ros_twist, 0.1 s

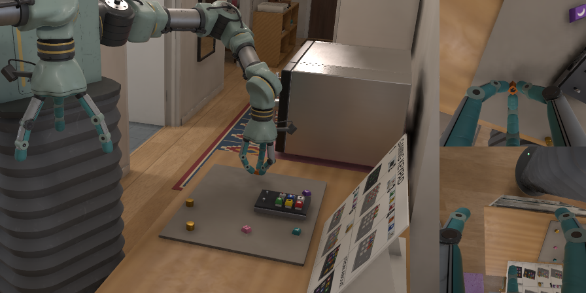R 353 -144 320, 0 0 -100, 0 100 0, 142, tips 0 -82 147, 71 41 147, -71 41 147. L 326 488 49, 0 0 -100, 99 -13 0, 15, tips 0 15 146, 13 -8 146, -14 -8 146. Base. Camera 1136 -648 690, -59 71 -38, 76 65 4

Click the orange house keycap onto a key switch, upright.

right_twist: {linear: {x: -0.004, y: 0.000, z: 0.001}, angular: {x: 0.00, y: 0.00, z: 0.00}}
right_gripper: {position: 0.142}
right_thumb: {thumb_x: 0.000, thumb_y: 0.000, thumb_z: 0.000}
right_index: {index_x: 0.000, index_y: 0.000, index_z: 0.000}
right_middle: {middle_x: 0.000, middle_y: 0.000, middle_z: 0.000}
left_twist: {linear: {x: 0.092, y: -0.053, z: 0.065}, angular: {x: 0.00, y: -0.01, z: 1.28}}
left_gripper: {position: 0.001}
left_thumb: {thumb_x: 0.000, thumb_y: 0.000, thumb_z: 0.000}
left_index: {index_x: 0.000, index_y: 0.000, index_z: 0.000}
left_middle: {middle_x: 0.000, middle_y: 0.000, middle_z: 0.000}
cmd_vel: {linear: {x: 0.000, y: 0.000}, angular: {z: 0.00}}
